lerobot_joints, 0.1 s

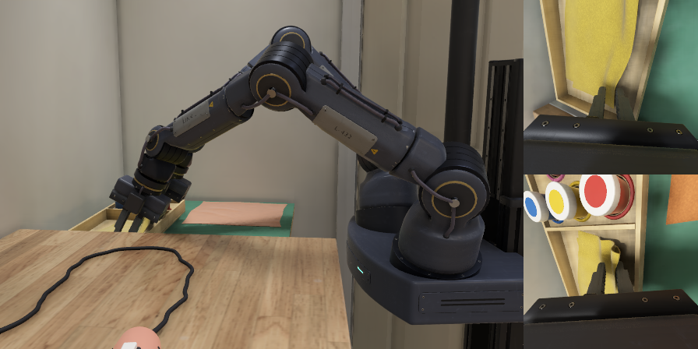R joints -15 46 -17 86 -31 25 126, 639 -199 35, 46 -8 -88, -87 14 -47, 16. L joints -17 63 12 66 -53 42 -46, 668 -26 33, 46 -8 -88, -87 14 -47, 16. Torso joints 480. Base. Camera 434 1077 362, -5 -98 -17, -100 5 0
{"right_j1.pos": -15.1, "right_j2.pos": 46.1, "right_j3.pos": -17.0, "right_j4.pos": 86.2, "right_j5.pos": -31.2, "right_j6.pos": 25.3, "right_j7.pos": 125.9, "right_grip.pos": 15, "left_j1.pos": -16.9, "left_j2.pos": 62.6, "left_j3.pos": 11.6, "left_j4.pos": 65.9, "left_j5.pos": -53.5, "left_j6.pos": 41.8, "left_j7.pos": -45.9, "left_grip.pos": 14, "t1.pos": 479.9, "forward.pos": 0.0, "left.pos": 0.0, "turn_left.pos": 0.0}

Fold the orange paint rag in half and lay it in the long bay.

{"right_j1.pos": -16.5, "right_j2.pos": 41.8, "right_j3.pos": -16.2, "right_j4.pos": 88.0, "right_j5.pos": -30.2, "right_j6.pos": 29.8, "right_j7.pos": 124.7, "right_grip.pos": 24, "left_j1.pos": -17.3, "left_j2.pos": 58.3, "left_j3.pos": 12.7, "left_j4.pos": 68.9, "left_j5.pos": -51.9, "left_j6.pos": 44.5, "left_j7.pos": -46.3, "left_grip.pos": 24, "t1.pos": 480.1, "forward.pos": 0.1, "left.pos": 0.0, "turn_left.pos": 0.0}
